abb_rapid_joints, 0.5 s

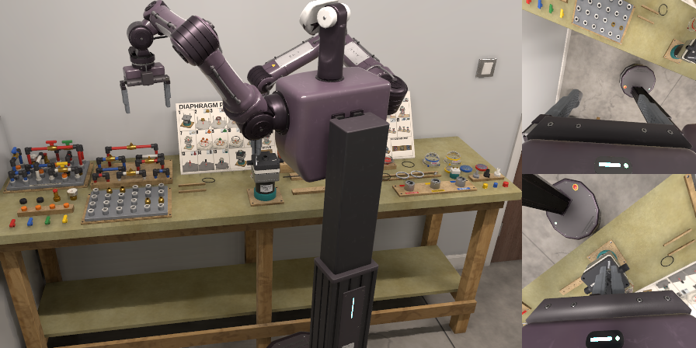R joints 114 -3 -114 97 -62 21 -125, 400 74 227, 0 0 -100, 71 70 0, 7. L joints 17 146 -11 107 -84 54 96, 314 467 496, 0 0 -100, 0 -100 0, 110. Torso joints 861. Base. Camera -1135 756 1064, 80 -36 -49, -41 -91 0
T_ROB_R: MoveAbsJ [114.1,-2.9,-114.3,96.7,-61.9,20.8,-125.1], vmax, fine, tool0;
T_ROB_R: g_MoveTo 7.0;
T_ROB_L: MoveAbsJ [16.8,146.0,-11.1,107.4,-83.7,54.2,96.0], vmax, fine, tool0;
T_ROB_L: g_MoveTo 110.0;
Set_torso [860.8];
Set_base [0.0,0.0,0.0];

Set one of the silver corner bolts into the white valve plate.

T_ROB_R: MoveAbsJ [112.7,-3.5,-115.4,96.0,-61.1,19.6,-125.2], vmax, fine, tool0;
T_ROB_R: g_MoveTo 0.2;
Set_base [0.0,-0.2,0.0];
